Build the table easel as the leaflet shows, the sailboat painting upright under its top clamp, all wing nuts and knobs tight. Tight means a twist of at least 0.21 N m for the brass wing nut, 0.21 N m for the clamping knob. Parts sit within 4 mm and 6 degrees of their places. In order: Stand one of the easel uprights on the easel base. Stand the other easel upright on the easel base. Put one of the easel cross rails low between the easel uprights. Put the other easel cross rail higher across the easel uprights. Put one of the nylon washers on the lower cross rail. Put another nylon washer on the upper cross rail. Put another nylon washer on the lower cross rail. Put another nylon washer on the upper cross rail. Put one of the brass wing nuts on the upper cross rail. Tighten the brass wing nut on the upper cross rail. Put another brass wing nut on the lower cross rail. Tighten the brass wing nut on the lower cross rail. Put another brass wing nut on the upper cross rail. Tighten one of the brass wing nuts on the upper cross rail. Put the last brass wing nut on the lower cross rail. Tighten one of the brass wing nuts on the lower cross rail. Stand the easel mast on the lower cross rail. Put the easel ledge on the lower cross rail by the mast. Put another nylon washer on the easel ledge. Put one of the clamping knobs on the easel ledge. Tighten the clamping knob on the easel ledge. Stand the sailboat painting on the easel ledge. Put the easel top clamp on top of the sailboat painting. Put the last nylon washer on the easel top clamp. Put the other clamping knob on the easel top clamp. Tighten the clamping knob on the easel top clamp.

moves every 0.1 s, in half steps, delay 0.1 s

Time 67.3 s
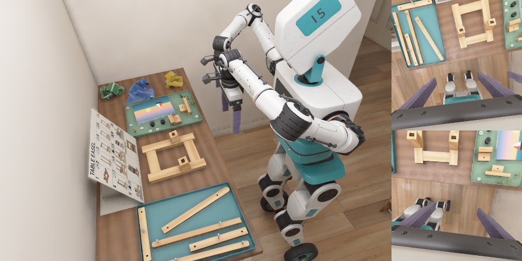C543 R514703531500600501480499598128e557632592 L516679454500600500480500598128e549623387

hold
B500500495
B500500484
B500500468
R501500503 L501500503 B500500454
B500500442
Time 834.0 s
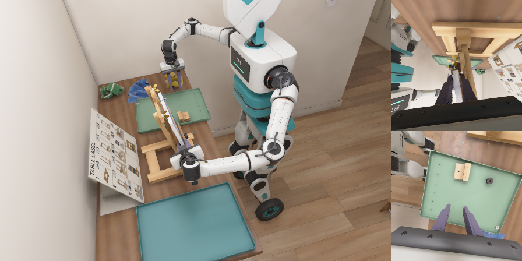C543 R451726583499600499404499471039e479665652 L464714463481539590407522471024e550691420

L504488479
L505486473
L506486470
L505484464
L504482462500500500503
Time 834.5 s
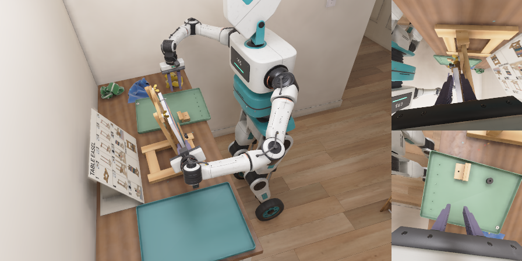C543 R451726583499600499404499471039e479665652 L465711457481539590407522471024e549689419

L509482460
L518482460500502500519
L535476462
L549474464500500500518
L559474467
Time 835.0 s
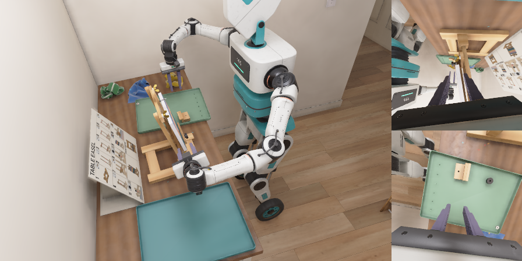C543 R451726583499600499404499471039e479665652 L469706446482539590407522472043e550686418

L559476472500500500508
L548480477
L533486483
L517494493
L505498498
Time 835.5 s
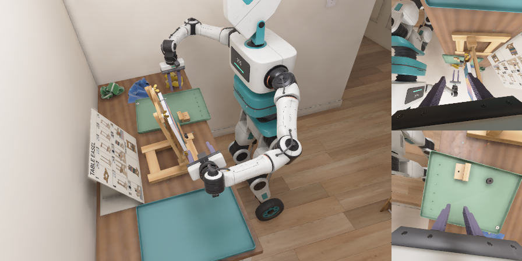C543 R451726583499600499404499471039e479665652 L483700439481539590407522471070e562683414

hold
hold
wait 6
R499500502 B499500501
L503500499 B499500502
R499500502 L504500497 B499500504
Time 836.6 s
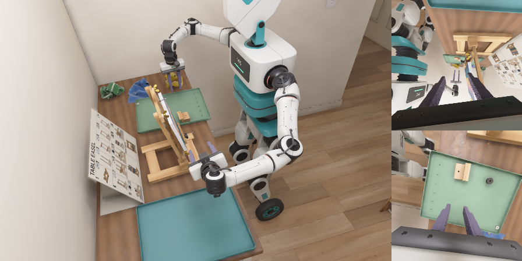C543 R451726583499600499404499470039e480665652 L484700439481539590407522471070e562683414

R498500504500502500500 L504500496500498500500 B499500506
R497500505 L504500496 B498500507
R498500508500502500500 L507500495 B498500509
R499500511500504500500 L506500496500498500500 B497500510
R498500513 L504500496 B497500512
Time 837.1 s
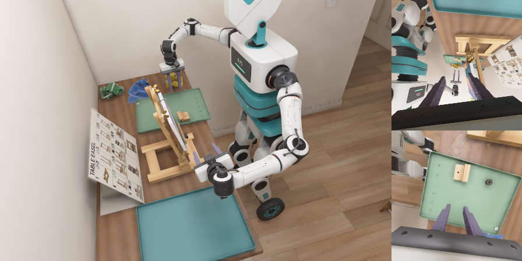C543 R450726582499600499405499469039e479666651 L489699436479539590408522468070e568683414

R500500513500504500500 L506500496 B497500513
R499500515500504500500 L506500496 B496500515
R497500519500504500500 L504500496500498500500 B496500516
R498500521500506500500 L506498496 B496500517
R498500521500506500500 L505500498 B495500518
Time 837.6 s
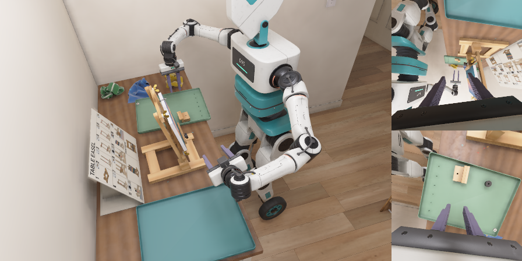C543 R450726580500600499405499468039e478666650 L498700432472539588410522462070e579682414

R497500523500506500500 L504500497 B495500520
R498500526500506500500 L504500496500498500500 B495500521
R497500528500508500500 L504500497 B495500521
R499500529500508500500 L503500499 B494500522
R500500531502508501500 L503500499 B494500523
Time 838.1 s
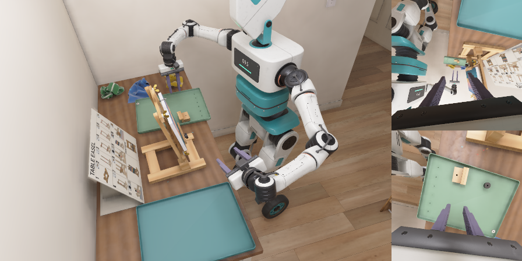C543 R449726579500600499406499467039e476666648 L511700427465539585414522454070e594682416

R497500532502508501500 L505500498 B494499523
R497500532500510500500 B494499523
R498500535500510500500 B494500524
R499500533500508500500 L503500499 B494500525
R500500531500508500500 B494500525
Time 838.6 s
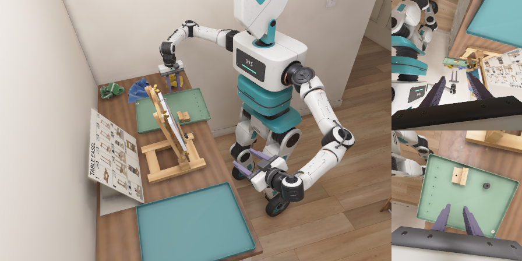C543 R449726578499600499406499467039e476667648 L526699423457539582418522447070e609682420

R499500533500510500500 B494500524
R497500537500510500500 B494500524
R497500537500510500500 B494500524
R498500535500510500500 B494500523
R500500536501510498500 L497500501 B494500523
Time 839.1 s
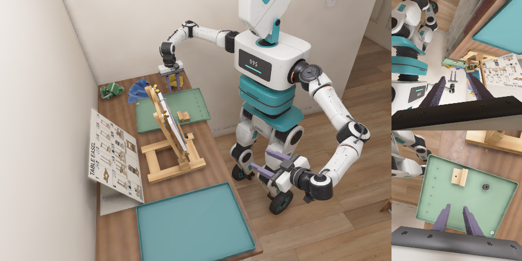C543 R449726577499600499406499466039e476667647 L542699420450539577423522439070e624682425

R500500536501508498500 B494500522
R499500533500508500500 L497500501 B495500522
R499500533502508501500 L497500501 B495500521
R499500533502508501500 L496500500 B495500520
R500500531500508500500 L495500502 B495500519
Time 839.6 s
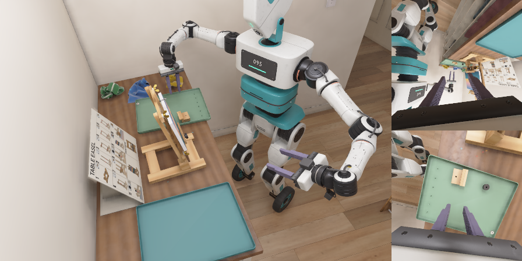C543 R449726577499600499406499466039e476667646 L555699419443539573429522433070e637682431

R500500531500508500500 L496500503 B495500518
R499500529500508500500 L495500502500502500500 B496500516
R500500527500508500500 L495500502 B496500515
R499500524500506500500 L493500501 B497500514
R499500524500506500500 B497500513
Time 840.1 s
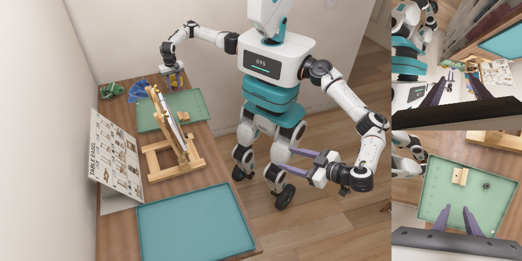C543 R449726578499600499406499467039e478667647 L564700420439539570433522429070e646682436

R500500522500506500500 L496500500500502500500 B497500511
R501500521500504500500 L493500501 B497500509
R500500518500504500500 L490500502 B498500507
R501500516500504500500 L493500501500502500500 B499500506
R501500512501504498500 L493500501 B499500505
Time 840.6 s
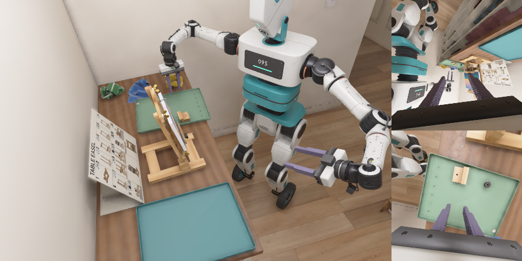C543 R450726579499600499405499468039e480667648 L569699420437539568435522427070e650683439

R500500509 L493500501
R500500509500502500500 L493500501 B499500501
R500500509 L493500501500502500500
R502500505
R501500503 L497500501
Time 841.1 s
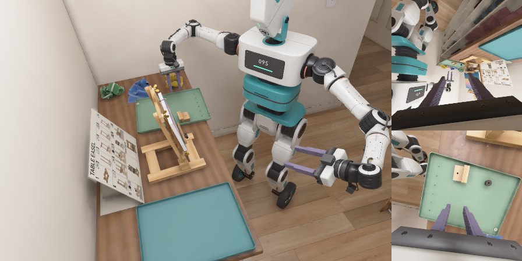C543 R450726581500600499405499469039e481667649 L569699421438539568434522428070e649683439

L498500499
hold
hold
hold
R502502496500496500505
R502504492500490500500
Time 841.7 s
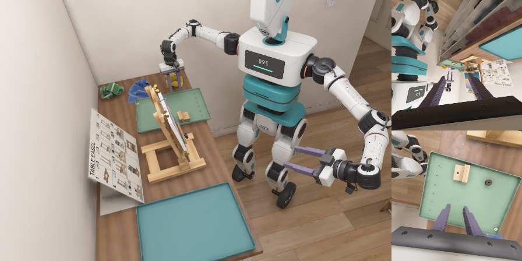C543 R450726581500600499405499469039e482667649 L569699421438539568434522428070e649683439

R505506487500482500500
R506508483500476500510
R508510479500470500500
R509512478500468500505
R509514478500466500500
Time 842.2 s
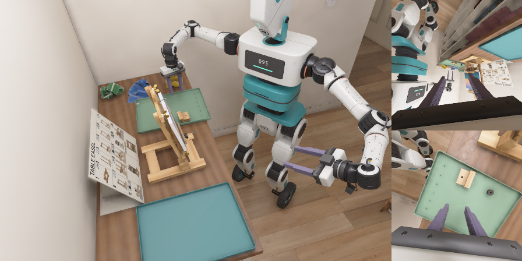C543 R452728577500600499414499449054e479667647 L569699421438539568434522428070e649683439

R510512476500466500504
R512512477500468500500
R511512479500468500504
R508512479500468500500
R509510478500468500505
